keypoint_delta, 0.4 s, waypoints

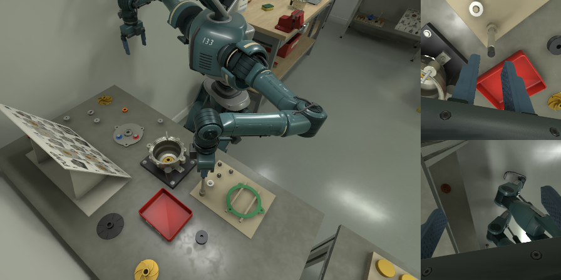R -352 597 1095, 0 100 0, 51 0 86, 110. L 16 591 364, 0 100 1, 3 1 -100, 26. Base. Camera 777, 5 77 63, 100 -6 0

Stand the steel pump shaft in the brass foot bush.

R500500500 L501569501 B500500500
